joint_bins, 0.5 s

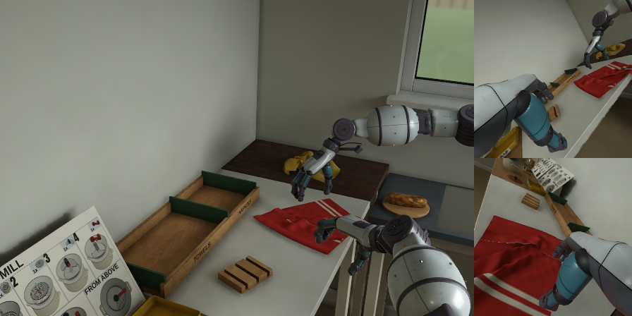R joints -30 133 63 77 129 -50 -37, 900 -265 910, 1 2 -100, 58 81 2, 95, tips 21 0 153, 30 116 155, 6 116 154. L joints 150 74 -98 138 55 -51 58, 662 191 1004, 40 -16 -90, -84 34 -43, 95, tips 21 -1 153, 30 -116 155, 6 -116 154. Torso joints 249. Base. Camera 342 1371 1803, 43 -81 -41, -88 -48 1

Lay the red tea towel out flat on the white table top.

124 123 129 130 128 145 133 204 128 128 128 128 128 128 128 128 128 122 108 131 124 120 118 144 204 128 128 128 128 128 128 128 128 128 128 128 128 128
